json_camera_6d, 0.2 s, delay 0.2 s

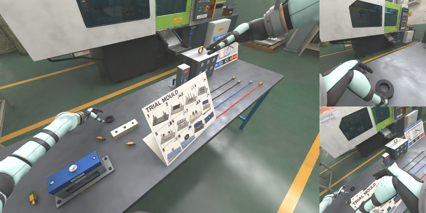R 150 -161 356, -87 42 28, 13 -34 93, 81, tips 13 -10 103, 18 89 104, 3 89 105. L -336 56 756, 61 34 71, 41 63 -66, 47, tips 13 2 105, 13 -80 106, 5 -36 62. Base. Camera 611, -1 -72 -69
{"right": {"position": [0.150, -0.161, 0.356], "rotation": [-0.482, -0.841, -0.244, 0.130, -0.345, 0.930], "gripper": 0.081, "thumb": [0.013, -0.010, 0.103], "index": [0.018, 0.089, 0.104], "middle": [0.003, 0.089, 0.105]}, "left": {"position": [-0.336, 0.056, 0.756], "rotation": [0.678, -0.691, -0.249, 0.406, 0.635, -0.657], "gripper": 0.047, "thumb": [0.013, 0.002, 0.105], "index": [0.013, -0.080, 0.106], "middle": [0.005, -0.036, 0.062]}, "base": [0.000, 0.000, 0.000]}

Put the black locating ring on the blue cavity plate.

{"right": {"position": [0.150, -0.161, 0.355], "rotation": [-0.483, -0.841, -0.245, 0.131, -0.346, 0.929], "gripper": 0.081, "thumb": [0.013, -0.010, 0.103], "index": [0.018, 0.089, 0.104], "middle": [0.003, 0.089, 0.105]}, "left": {"position": [-0.319, 0.072, 0.782], "rotation": [0.678, -0.691, -0.249, 0.406, 0.635, -0.657], "gripper": 0.047, "thumb": [0.013, 0.001, 0.105], "index": [0.013, -0.080, 0.106], "middle": [0.005, -0.036, 0.062]}, "base": [0.000, 0.000, 0.000]}
